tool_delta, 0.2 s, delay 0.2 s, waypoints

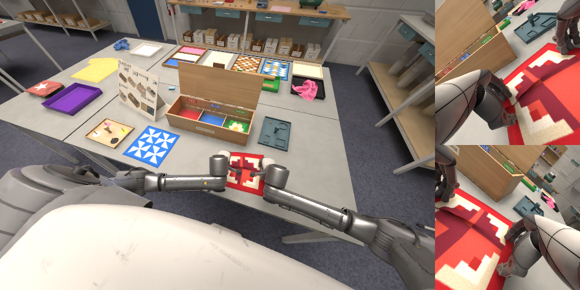R 234 722 334, 0 100 0, 22 0 98, 59, tips 12 13 134, 25 88 136, 7 89 136, -12 89 131. L 44 723 374, 0 100 0, -21 0 -98, 38, tips 14 -24 134, 25 -77 135, 7 -78 135, -11 -78 131. Base. Head 20 54. Camera 742, 0 82 58, 100 0 0

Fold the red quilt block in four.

R500500507500501501501t501501500i500499500m500500500r500499500 L500500507500500502499t500500500i500499500m500500500r500500500 B500499500 E500499
